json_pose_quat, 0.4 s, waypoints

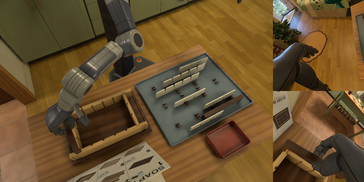R 250 -743 148, -2 -1 -100, -49 -87 2, 13, tips 15 33 124, 24 60 126, 7 61 125, -10 42 56, -22 42 51. L 493 112 266, 0 0 -100, -100 0 0, 96, tips 15 12 123, 21 -106 124, 4 -106 125, -13 -107 122, -28 -104 102. Base. Camera 603 -761 759, -32 40 -86, 83 55 -5
{"right": {"position": [0.250, -0.743, 0.148], "rotation": [0.007, 0.967, -0.255, -0.010], "gripper": 0.013, "thumb": [0.015, 0.033, 0.124], "index": [0.024, 0.060, 0.126], "middle": [0.007, 0.061, 0.125], "ring": [-0.010, 0.042, 0.056], "little": [-0.022, 0.042, 0.051]}, "left": {"position": [0.493, 0.112, 0.266], "rotation": [0.000, 0.707, -0.707, -0.001], "gripper": 0.096, "thumb": [0.015, 0.012, 0.123], "index": [0.021, -0.106, 0.124], "middle": [0.004, -0.106, 0.125], "ring": [-0.013, -0.107, 0.122], "little": [-0.028, -0.104, 0.102]}, "base": [0.000, 0.000, 0.000]}

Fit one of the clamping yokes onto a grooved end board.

{"right": {"position": [0.240, -0.761, 0.126], "rotation": [0.010, 0.959, -0.282, -0.009], "gripper": 0.000, "thumb": [0.019, 0.051, 0.118], "index": [0.022, 0.049, 0.121], "middle": [0.006, 0.052, 0.121], "ring": [-0.011, 0.043, 0.056]}, "left": {"position": [0.493, 0.113, 0.266]}}
